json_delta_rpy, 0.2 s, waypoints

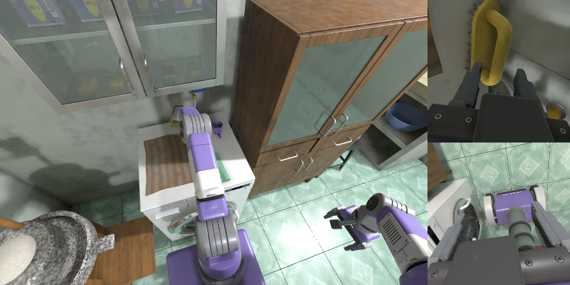R 450 76 183, 0 0 -100, 0 -100 0, 94. L 33 888 111, 9 70 -71, 9 70 71, 50. Camera -9 71 862, 18 59 -79, 96 -29 0

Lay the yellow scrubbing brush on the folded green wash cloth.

{"right": {"position": {"x": 0.0, "y": 0.5, "z": 0.0}}, "left": {"position": {"x": -0.9, "y": 15.4, "z": -13.8}, "rotation": {"roll": 0.0, "pitch": 0.0, "yaw": -0.5}}}
